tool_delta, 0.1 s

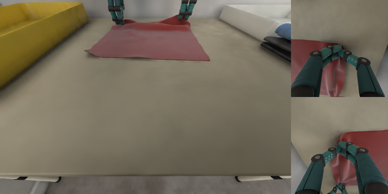R 133 78 453, 0 100 0, -9 0 -100, 0, tips 0 -5 146, 12 6 147, -12 7 147. L -100 106 490, -1 100 -7, 12 8 99, 0, tips 0 5 142, 12 -3 143, -12 -7 144. Base. Head 0 49. Camera 123, 0 75 66, 100 0 0

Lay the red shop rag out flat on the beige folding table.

R500500500t500517491i500489495m500487494 L501497491497499500500t500487493i500507497m500512495 B500500500
